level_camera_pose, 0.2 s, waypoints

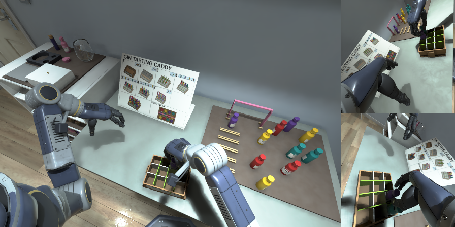R 15 597 251, -1 100 2, -63 -2 77, 30, tips 15 24 125, 24 69 125, 7 69 125, -10 41 63, -21 40 57. L -249 528 352, 0 100 0, -92 0 -39, 96, tips 15 12 123, 21 -106 124, 4 -106 125, -13 -107 122, -28 -104 102. Base. Camera 711, 0 78 63, 100 0 0
R504649313499600502437498577030t500500500i500500500m500500500r500500500l500500500 L438632338500600500408500461096t500500500i500500500m500500500r500500500l500500500 B500500500

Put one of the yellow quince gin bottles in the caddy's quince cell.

Rr500499503l500500502
